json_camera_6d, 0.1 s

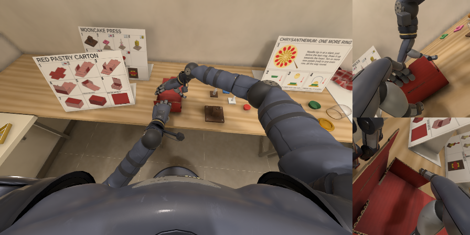R -30 -129 730, 1 50 87, -98 -16 10, 96, tips 13 -37 106, 27 141 100, 4 145 110, -17 142 101, -31 124 85. L -43 -26 615, 8 0 100, -14 99 2, 48, tips 15 -16 124, 21 -77 126, 4 -80 125, -12 -78 122, -27 -81 109. Base. Camera 614, 0 -50 -87
{"right": {"position": [-0.030, -0.129, 0.730], "rotation": [-0.183, 0.853, -0.488, -0.983, -0.156, 0.097], "gripper": 0.096, "thumb": [0.013, -0.037, 0.106], "index": [0.027, 0.141, 0.100], "middle": [0.004, 0.145, 0.110], "ring": [-0.017, 0.142, 0.101], "little": [-0.031, 0.124, 0.085]}, "left": {"position": [-0.043, -0.026, 0.615], "rotation": [0.987, 0.143, -0.077, -0.142, 0.990, 0.015], "gripper": 0.048, "thumb": [0.015, -0.016, 0.124], "index": [0.021, -0.077, 0.126], "middle": [0.004, -0.080, 0.125], "ring": [-0.012, -0.078, 0.122], "little": [-0.027, -0.081, 0.109]}, "base": [0.000, 0.000, 0.000]}

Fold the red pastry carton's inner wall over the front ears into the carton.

{"right": {"position": [-0.029, -0.126, 0.734], "rotation": [-0.184, 0.851, -0.492, -0.983, -0.159, 0.093], "gripper": 0.096, "thumb": [0.015, -0.037, 0.106], "index": [0.027, 0.141, 0.099], "middle": [0.007, 0.150, 0.103], "ring": [-0.017, 0.141, 0.100], "little": [-0.031, 0.124, 0.085]}, "left": {"position": [-0.040, -0.056, 0.629], "rotation": [0.986, 0.144, -0.081, -0.144, 0.990, 0.008], "gripper": 0.048, "thumb": [0.015, -0.016, 0.124], "index": [0.021, -0.077, 0.126], "middle": [0.004, -0.080, 0.126], "ring": [-0.012, -0.079, 0.122], "little": [-0.027, -0.081, 0.109]}, "base": [0.000, 0.000, 0.000]}
